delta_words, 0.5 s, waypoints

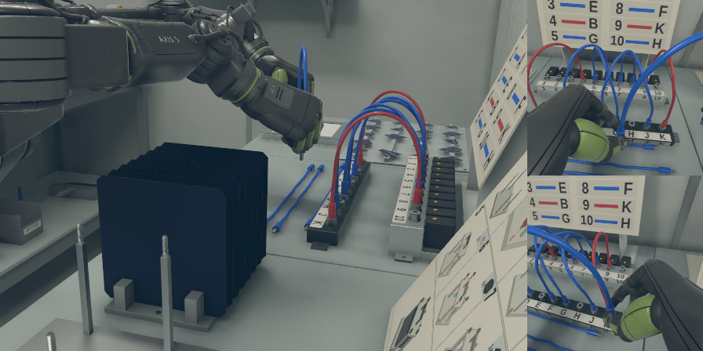R 63 221 868, 19 77 60, 95 0 -31, 0, tips 15 36 124, 16 56 125, 7 45 63, -10 42 56, -22 41 51. L 62 224 1029, 5 78 -62, -100 0 -8, 0, tips 15 -37 125, 16 -58 126, 7 -45 63, -10 -43 56, -22 -42 51. Base. Camera 391, 1 31 95, 100 -2 0

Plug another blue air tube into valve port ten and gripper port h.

R right 75 down 19 near 23 tipaway 1 cw 2 open 1t502515494i502485495m500500500r500500500l501499500 L right 24 down 27 near 27 ccw 22t502484494i502515495m500500500r500500500l501501501 B500500500
